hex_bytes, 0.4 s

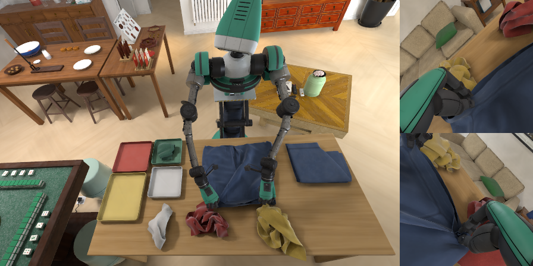R -18 1083 346, 9 99 -15, 52 -17 -84, 0, tips 14 37 125, 21 51 126, 6 52 127, -13 47 122, -28 49 110. L 228 1060 351, -1 100 -5, 13 5 99, 0, tips 17 -41 126, 22 -53 126, 5 -49 127, -13 -47 122, -28 -49 109. Base. Camera 1108, -7 79 61, 100 9 0

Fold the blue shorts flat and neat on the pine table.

800800800800800800FE68008008008008008008008008008008008008008008007F58336C880780288DFFF800800800800800800800800800800800800800800800800800800
